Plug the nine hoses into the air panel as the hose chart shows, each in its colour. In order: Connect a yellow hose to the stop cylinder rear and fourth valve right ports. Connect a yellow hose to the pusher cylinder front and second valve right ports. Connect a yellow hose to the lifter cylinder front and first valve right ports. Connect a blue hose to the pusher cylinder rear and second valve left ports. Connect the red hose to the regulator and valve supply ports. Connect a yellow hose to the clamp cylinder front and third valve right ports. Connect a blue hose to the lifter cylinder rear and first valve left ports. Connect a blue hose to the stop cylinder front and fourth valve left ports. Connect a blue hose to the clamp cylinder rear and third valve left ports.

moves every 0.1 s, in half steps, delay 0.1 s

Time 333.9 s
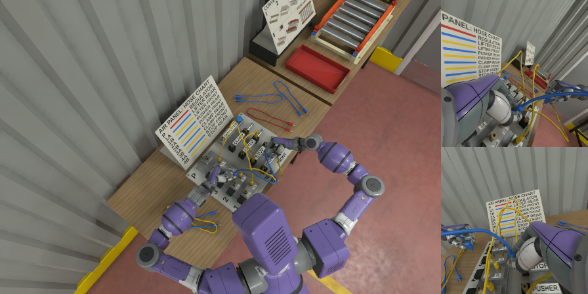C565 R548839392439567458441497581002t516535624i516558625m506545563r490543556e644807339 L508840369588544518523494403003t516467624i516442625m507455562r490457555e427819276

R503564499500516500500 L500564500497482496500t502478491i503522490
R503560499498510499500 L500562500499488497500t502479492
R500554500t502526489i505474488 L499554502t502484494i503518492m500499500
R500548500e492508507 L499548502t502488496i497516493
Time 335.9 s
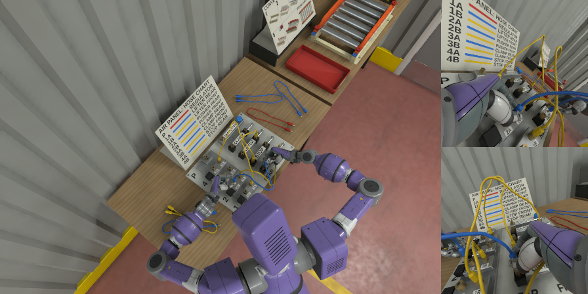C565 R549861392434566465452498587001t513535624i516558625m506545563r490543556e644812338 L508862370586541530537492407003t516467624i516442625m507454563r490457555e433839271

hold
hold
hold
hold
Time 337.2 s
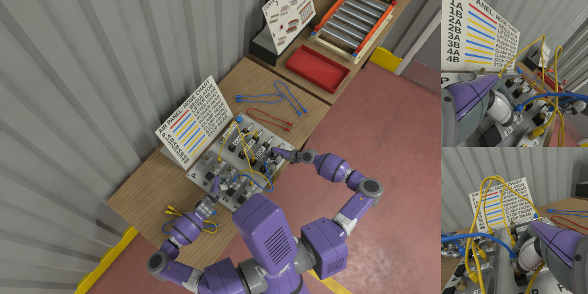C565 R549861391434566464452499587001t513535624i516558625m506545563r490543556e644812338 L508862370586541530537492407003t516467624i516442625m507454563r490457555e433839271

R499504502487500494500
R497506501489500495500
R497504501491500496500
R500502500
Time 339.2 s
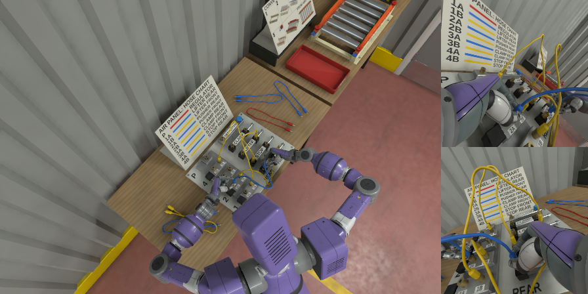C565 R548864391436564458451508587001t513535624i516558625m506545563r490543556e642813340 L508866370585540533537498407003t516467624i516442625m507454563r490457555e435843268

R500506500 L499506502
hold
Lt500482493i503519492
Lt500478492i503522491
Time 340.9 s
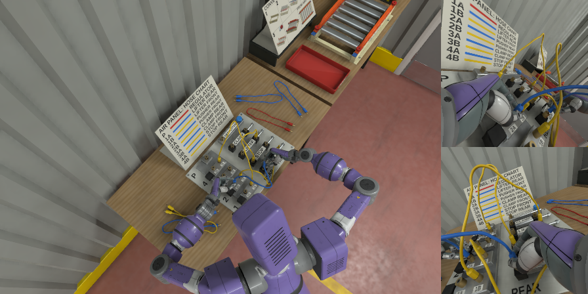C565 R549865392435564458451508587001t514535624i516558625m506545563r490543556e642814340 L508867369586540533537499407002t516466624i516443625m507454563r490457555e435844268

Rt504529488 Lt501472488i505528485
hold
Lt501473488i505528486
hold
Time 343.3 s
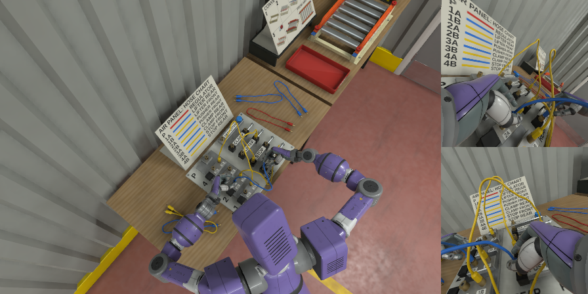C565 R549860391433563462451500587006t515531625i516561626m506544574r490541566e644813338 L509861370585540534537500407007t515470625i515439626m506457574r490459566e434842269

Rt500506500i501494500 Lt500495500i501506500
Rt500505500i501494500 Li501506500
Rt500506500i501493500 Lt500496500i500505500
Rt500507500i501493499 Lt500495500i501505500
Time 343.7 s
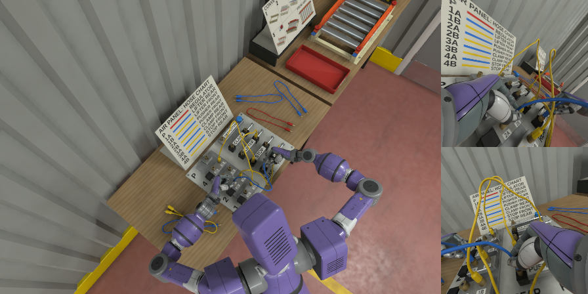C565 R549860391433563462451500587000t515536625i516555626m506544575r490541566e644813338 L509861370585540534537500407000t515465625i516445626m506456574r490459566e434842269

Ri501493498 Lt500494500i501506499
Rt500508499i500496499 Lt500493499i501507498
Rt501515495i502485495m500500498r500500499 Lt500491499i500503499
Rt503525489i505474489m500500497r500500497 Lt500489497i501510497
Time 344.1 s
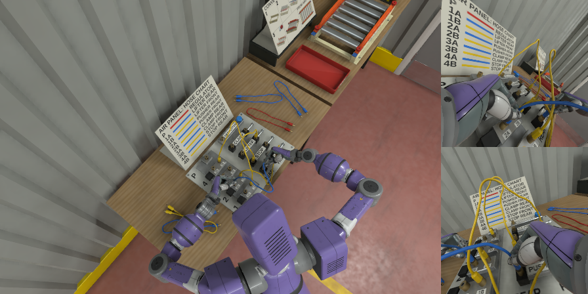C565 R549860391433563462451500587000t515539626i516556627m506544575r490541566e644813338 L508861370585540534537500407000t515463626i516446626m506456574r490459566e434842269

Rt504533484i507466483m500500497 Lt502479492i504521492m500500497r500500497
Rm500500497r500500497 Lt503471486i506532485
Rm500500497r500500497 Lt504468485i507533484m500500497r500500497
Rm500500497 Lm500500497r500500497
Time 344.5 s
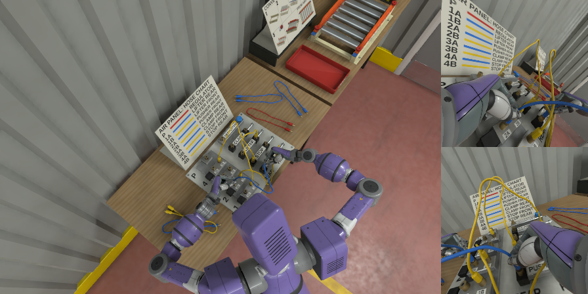C565 R549860391433563462451500587000t515538626i516554626m506544571r490541562e644813338 L508861370585540534537500407000t515463626i516447626m506456572r490459563e434842269

R500504500m500500497r500500497 Lm500500497r500500497
Rm500500497r500501497 L500504500i506531484m500500497
R500506500m500500497 Lm500500497r500500497
R499510502m500500497r500501498 L500510500m500500497
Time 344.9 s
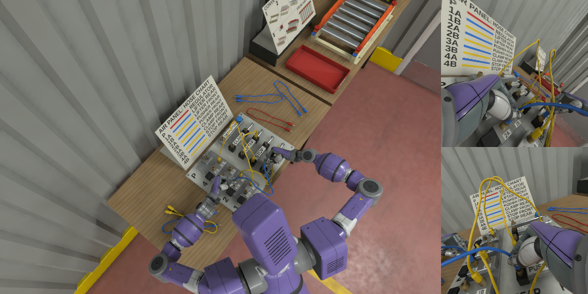C565 R549860391433563462451500587000t515538626i516554626m506544567r490541558e644813338 L508861370585540534537500407000t515463626i517448626m506456568r490459560e434842269

R499514502m500500497r500501498 L500514500500500500500t503467485m500500497r500499497
R502520501 L498518499m500500497
R503524504m500501498r499501499 L496522500m500500497r500499498
R503526504 L495526502m500499498r500499499
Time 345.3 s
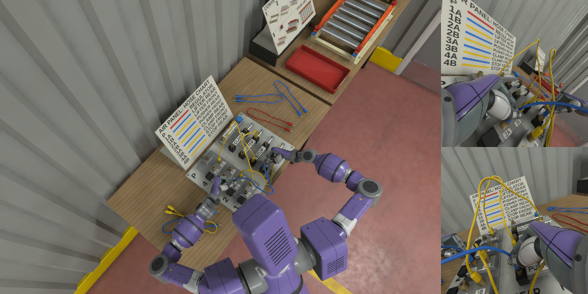C565 R549861392432563462451500587000t515538626i516553626m506544564r490542556e644813338 L508862369586539534536501407000t516463626i517447626m506456565r490458557e434843268

R501530503 L494532504
R502534501 L494534504m500499499r499499499
R501530503 L495536502
R499532502 L496530503
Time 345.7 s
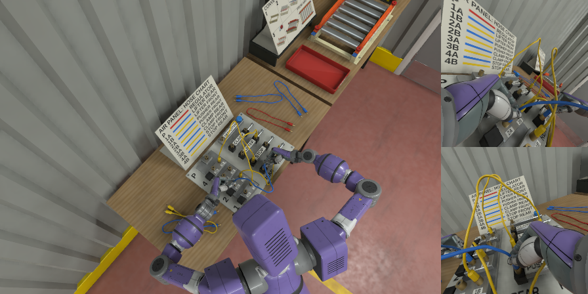C565 R549863392432563462451499587000t516538626i517553626m506545563r489543556e643815338 L508863369586538534536501407000t516463626i517447626m506455563r490457556e435843268

hold
R500530500 L498528504
hold
hold
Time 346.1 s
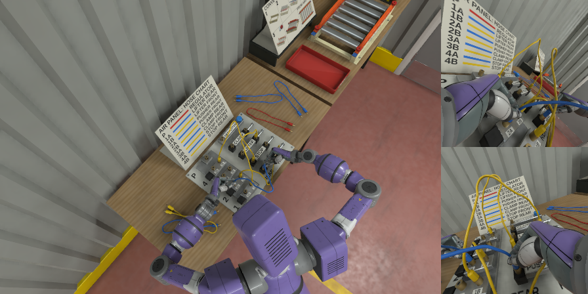C565 R549863392432563462451499587000t516538626i517553626m506545563r489543556e643815338 L508864369586538534536501407000t516463626i517447626m506455562r489457556e435844268

hold
R499528502t503532485i506469484 L498526504i505531484
R499526502t502523490i504478490m500499502r501499502 L498524504t501477490i503521490m500501503r501501502
R500522500t500504496i500498497m500499506r501498506 L498520504t500495497i500502498m500501506r501501505e497498501
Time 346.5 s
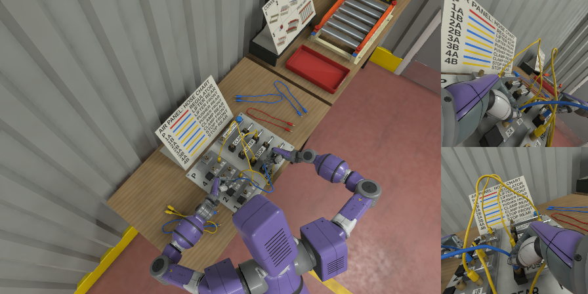C565 R549863392432563462451499587000t516538626i517553626m506545563r489543556e643815338 L508864369586538534536501407000t516463626i517447626m506455563r489457556e435844268

R500516500498498499500t499491499i498512499m500499510r500499507 L499516502496500503500t499509499i498486500m500501510r501502509e497496501
R500512500t499489499i498514499m500499509r500500507 L499510502497500501500t499511499i497485499m500500509r500502508e498498499
R501502503t498487500i499515500r500499505 L497502501t496513500i497485499r500501505e498496499
R504488504499500502500t498490500i499510500m500500502 L495488497r500500502e493490496
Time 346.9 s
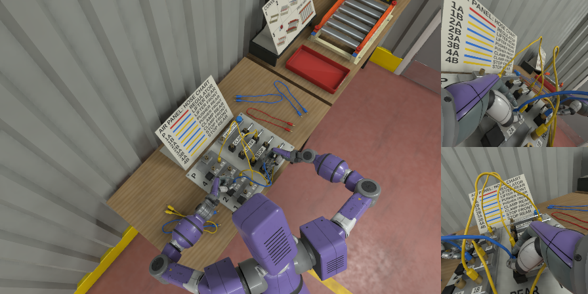C565 R549864392432563461451500587008t516530624i515564625m506543573r490541564e643815338 L508865369586539533536500407010t516470624i515435626m506456573r490460565e434843268

R513478506t500498500i500502500 L487478494501500498500t500502500i500499500r500500501e487482494
R523472512t500501500i500498500 L477472488t500499500i500502500
R535464515t500503500 L469464482
R544450511 L467450472i500502500
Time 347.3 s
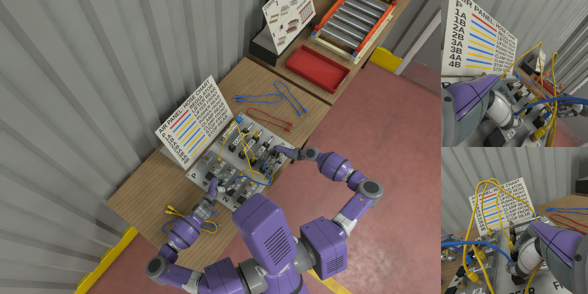C565 R553859394432562461451500587015t515525624i515568625m507543574r490540566e644814337 L504860368586538534537500407015t515474624i515432625m507456574r490460566e432840266

R548436502 L469436463t500499500
R553422493 L474422454
R552414485500500500500 L479412452
R546404483502504496500 L482404455499502502500
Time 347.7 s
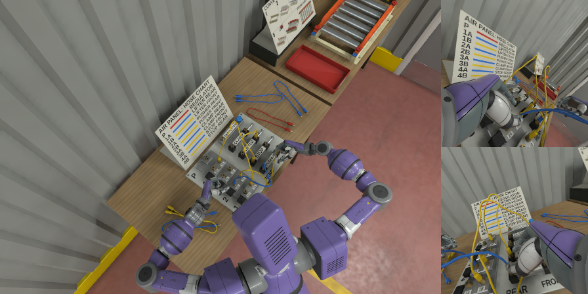C565 R563845394432562462451500587013t515527624i515567625m507543574r490540566e649808332 L498845359586538534537500407014t515473624i515433625m507456574r490460566e425829259

R534402486504506491500 L485402463e478422471
R519396489506512483500 L486396475498504504500
R505396494509514478500 L486396488497506505500
R497394496511516474500 L487394496496508507500
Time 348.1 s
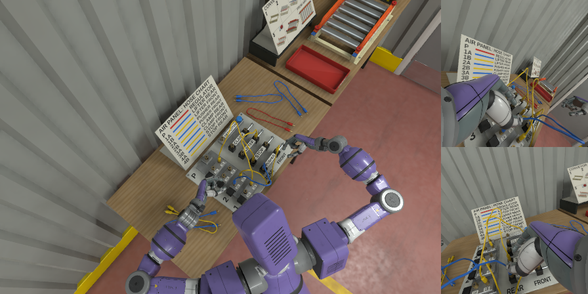C565 R570824391435569469457501590013t515527624i515567625m507543574r490540566e654801324 L495824353586541532535500406014t515473624i515433625m507456574r490460566e420814252

R493392496511518472500 L487392500498508508500
R488404496511522470500 L485404499498506508500
R488422496508522470500e468480547 L480424499496506507500e498484508
R485446495508520470500e464476547 L474448498496508507500e500474504
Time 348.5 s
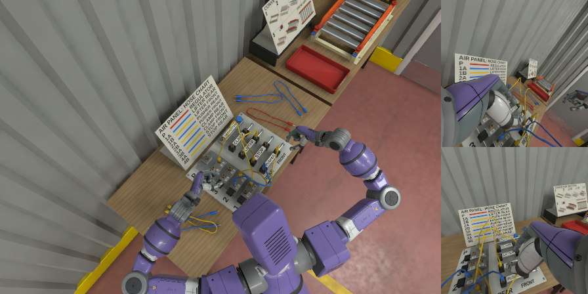C565 R569803391448584483470501595013t515527624i515567625m507543574r490540566e651799329 L491803352584546528531500405014t515473624i515433625m507456574r490460566e420804254

R482470496507520468500e462476546 L472472497496508507500e499478497
R480490495505520467500 L469488496498506508500
R480492495507520468500 L466492497498506508500
R480496495505520467500 L464496496498506508500
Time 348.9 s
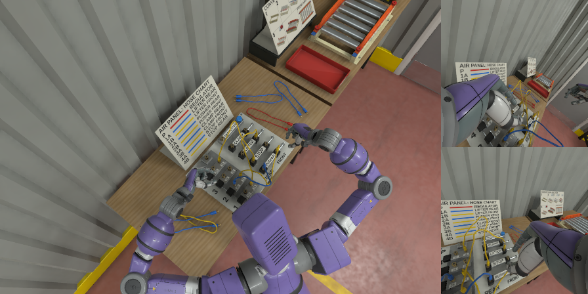C565 R566798390466594494485501599013t515527624i515567625m507543574r490540566e644795339 L485798351583552522526500403014t515473624i515433625m507456574r490460566e419800254

R480498495503520468500 L466498497497506510500
R480498495501520467500 L466498497497506510500
R479498497499520466500e437462538 L466496497498508508500
R479498497499520466500e439450528 L466498497498506508500
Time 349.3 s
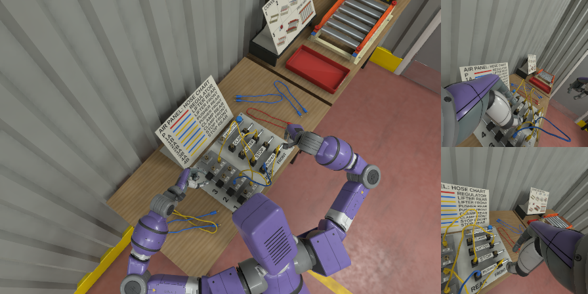C565 R563797389489599499501501600013t515527624i515567625m507543574r490540566e632789348 L478797350580557517521500402014t515473624i515433625m507456574r490460566e419800253

R481498497498520468500e445442517 L466498497498506508500
R481498497496520467500e445432508 L466496497498506508500
R481500497494520468500e443422498 L466498497498506508500
R481500497494520468500e442420491 L466496497499506511500
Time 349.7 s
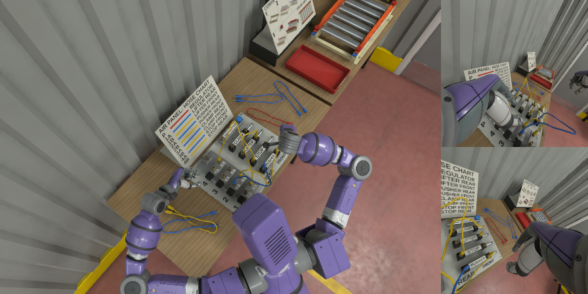C565 R560797389512599496516502599013t515527624i515567625m507543574r490540566e620777352 L470797349577562513517500401014t515473624i515433625m507456574r490460566e419800253

R481498497494520468500e434418485 L466496497499508511500
R480498499493520470500e428424482 L466496497498508508500
R482500500491520469500e422434482 L467498495498506508500
R482500500490520471500e416444481 L466498497500506509500
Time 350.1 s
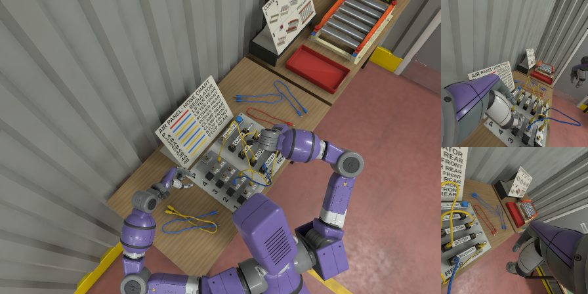C565 R557796388534593487531502595013t515527624i515567625m507543574r490540566e606761350 L463796348574567508511500401014t515473624i515433625m507456574r490460566e419799254

R482500500488520470500e410452478 L466498497500506509500
R484500501489518472500e412462479 L469498496498506508500
R487500500490516475500e421474479 L473496496498504508500
R491502500493512483500e441486484 L481498497499504506500
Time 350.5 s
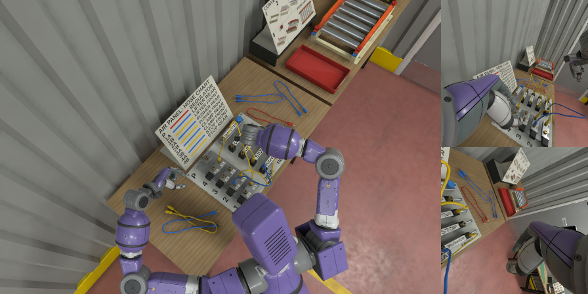C565 R554796387550583474545501589013t515527624i515567625m507543574r490540566e588750345 L456796347570571505507500400014t515473624i515433625m507456574r490460566e420798255

R494500499495508488500e459492489 L487498500
R498500499498504495500
R500500500 L498500499
hold
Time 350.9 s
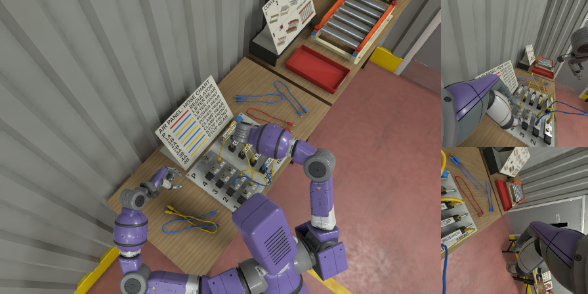C565 R553796387554578468550501587013t515527624i515567625m507543574r490540566e579748343 L453795347568573504506500400014t515473624i515433625m507456574r490460566e420798256

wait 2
B501498501
B504494501
B507490502
L502500505499500502500 B509485502
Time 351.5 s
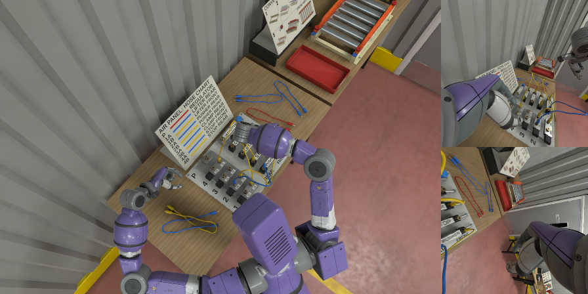C565 R553795388554578469550501587013t515527624i515567625m507543574r490540566e579748344 L454795347568573504506500400014t515473624i515433625m507456574r490460566e420798256

B512481503
L502500501 B515477504
B517474505
B519471505
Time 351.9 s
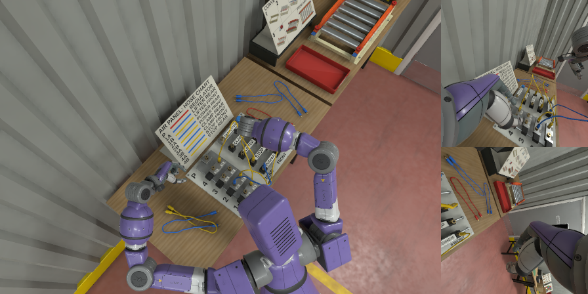C565 R557795395554578469549501587013t515527624i515567625m507543574r490540566e584748352 L458795354568573505507500400014t515473624i515433625m507456574r490460566e425798263

B521468506
B522466506
B523464506
B524462506
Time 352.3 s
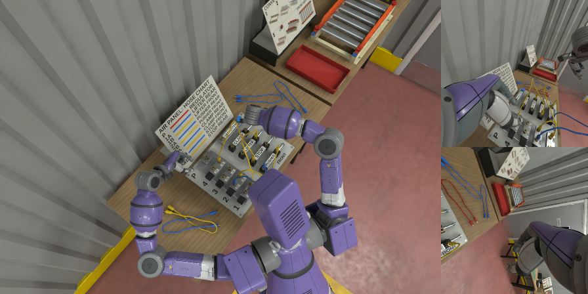C565 R563795409555578470547501588013t515527624i515567625m507543574r490540566e591748365 L465796366568573506509500400014t515473624i515433625m507456574r490460566e434798274

B525461507
B525461507
R498500499 B526461507
B525461507
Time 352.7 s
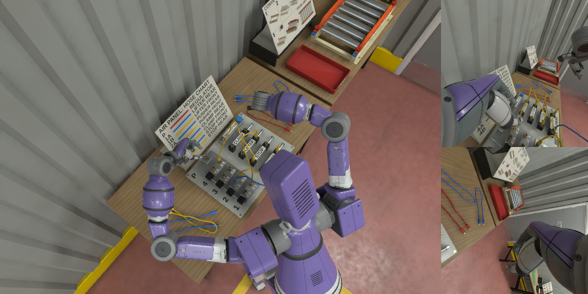C565 R571795425555578471546501589013t515527624i515567625m507543574r490540566e599748382 L474796380568573507511500401014t515473624i515433625m507456574r490460566e444798287

B524462507
B523464506
B522466505
B521468505
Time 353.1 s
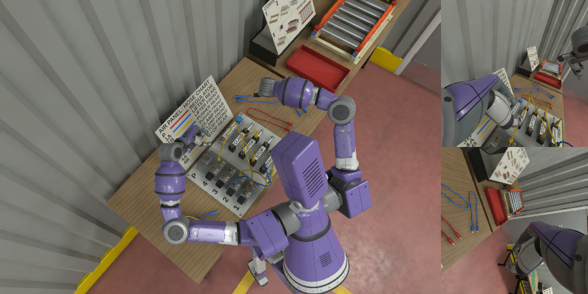C565 R579796441556578472544501590013t515527624i515567625m507543574r490540566e607748399 L482796394567573508512500401014t515473624i515433625m507456574r490460566e454798301

B519472505
B516475505
B514477504
B512481503
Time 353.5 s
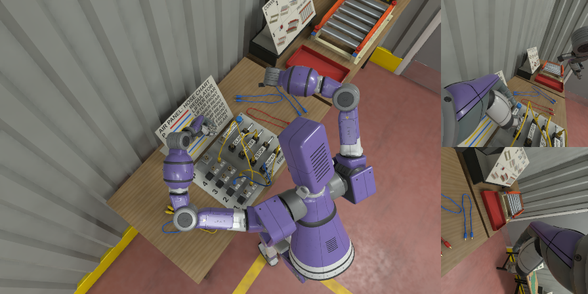C565 R584796454556578473543501590013t515527624i515567625m507543574r490540566e613748412 L488796406567573509514500401014t515473624i515433625m507456574r490460566e462798312

B510485503
B507490502
B503494501
hold
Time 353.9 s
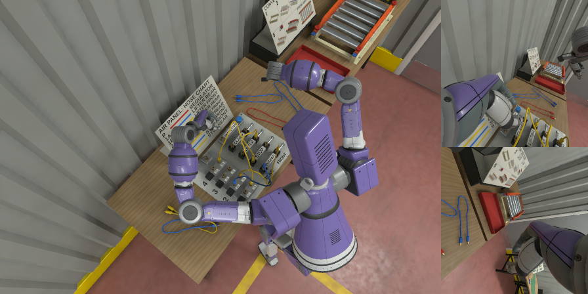C565 R587796461557578473542501591013t515527624i515567625m507543574r490540566e616748419 L491796412567573510515499401014t515473624i515433625m507456574r490460566e465798318

hold
hold
hold
hold
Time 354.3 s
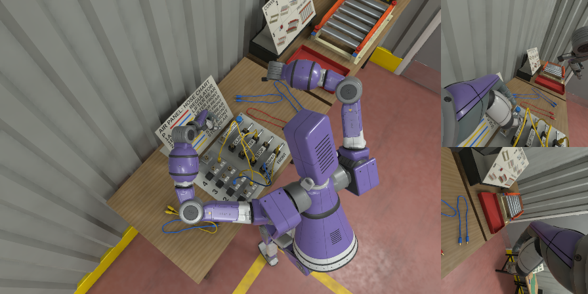C565 R587795461557578473542501591013t515527624i515567625m507543574r490540566e617748419 L491795412567573510515500401014t515473624i515433625m507456574r490460566e466798318

hold
hold
hold
R500514500
R502530501
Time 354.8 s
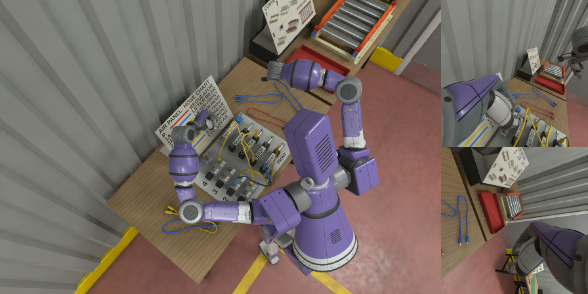C565 R587795461557578473542501591013t515527624i515567625m507543574r490540566e617748419 L491796412567573510515500401014t515473624i515433625m507456574r490460566e466798318

R502554501
R502572501
R502592501e496528522
R504598502501502498500e491532522
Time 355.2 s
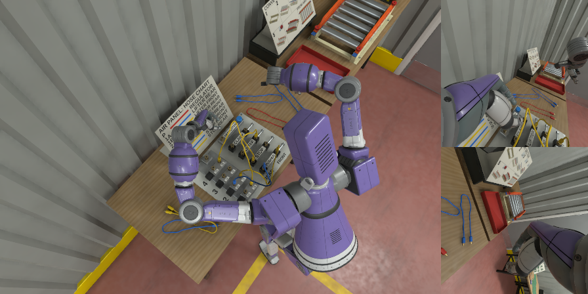C565 R587806461557578473542501591013t515527624i515567625m507543574r490540566e617752423 L491796412567573510515500401014t515473624i515433625m507456574r490460566e466798318

R504602500e489538526 L498500499
R503602499e489542526
R504604502e488544525
R504602502e486548524
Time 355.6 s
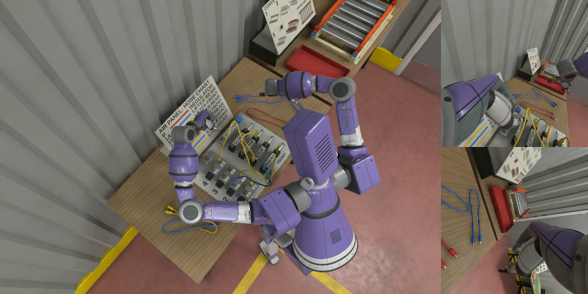C565 R588827461557577473543500590013t515527624i515567625m507543574r490540566e615759428 L491796412567573510515500401014t515473624i515433625m507456574r490460566e466798318

R502600501e484550523 L499500502
R502602501
R502600501e493570528
R503602499
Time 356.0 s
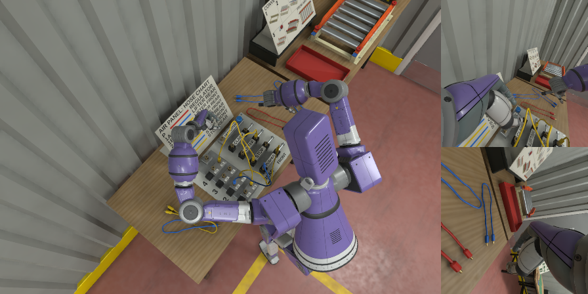C565 R589849461557577473543500590013t515527624i515567625m507543574r490540566e611770433 L491795412567573510515500401014t515473624i515433625m507456574r490460566e466798318

R502592501 L500500500
R500584500e494568517
R500564500e501556512
R501542498
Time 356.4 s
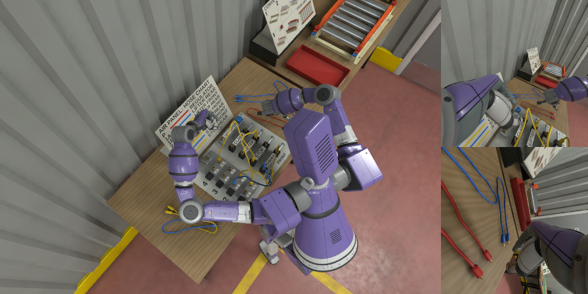C565 R589868461557577473543500590013t515527624i515567625m507543574r490540566e609786437 L491796412567573510515500401014t515473624i515433625m507456574r490460566e466798318

R500518500
R501506498500502500500
R500500500
hold
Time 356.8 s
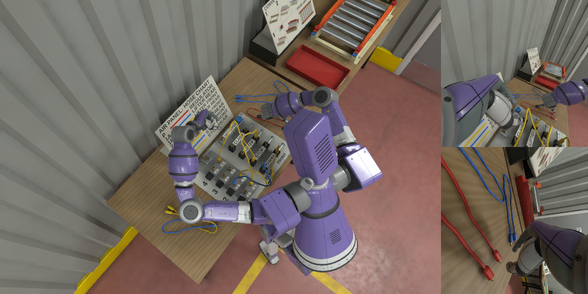C565 R589874461557577473543500590013t515527624i515567625m507543574r490540566e609790438 L491796412567573510515500401014t515473624i515433625m507456574r490460566e466798318

hold
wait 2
R500508500499500502500
R499516502
R499528502499500502500
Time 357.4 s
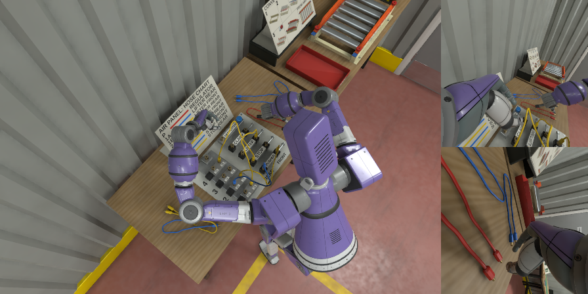C565 R589875461557578472544500590013t515527624i515567625m507543574r490540566e609791438 L491796412567573510515500401014t515473624i515433625m507456574r490460566e466798318

R500534500497498501500
R500534500e503534504
R500528500499500502500e507532504
R500524500e504524502
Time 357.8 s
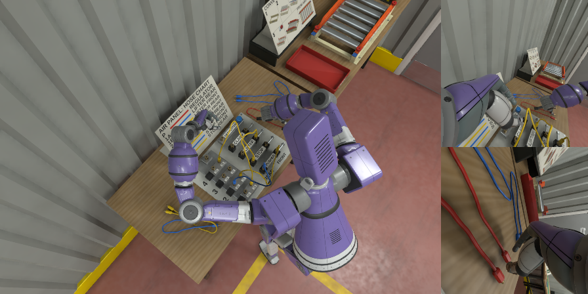C565 R589881461556577472543502590013t515527624i515567625m507543574r490540566e609796439 L491795412567573510515500401014t515473624i515433625m507456574r490460566e466798318

R500522500
R498514499
R500508500
R500504500
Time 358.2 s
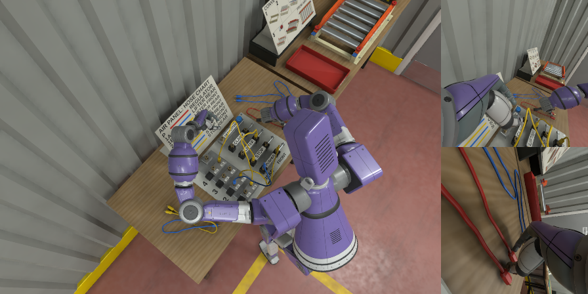C565 R589885461556578471543502590013t515527624i515567625m507543574r490540566e609800439 L491796412567573510515500401014t515473624i515433625m507456574r490460566e466798318

hold
Ri500500501
Rt501505499i501496499
Rt501512497i502489497m500500497r500500497
Rt500499500i500500501m500500501r500500501
Rm500500501r500500501
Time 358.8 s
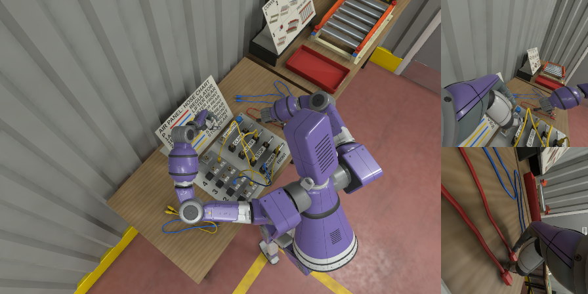C565 R589885462556578472543502590008t515531623i515564624m507544573r490540566e609800439 L491796412567573510515500401014t515473624i515433625m507456574r490460566e466798318

Rt499492502i499506502
R503504499t500497501i500507501
hold
Ri499507501
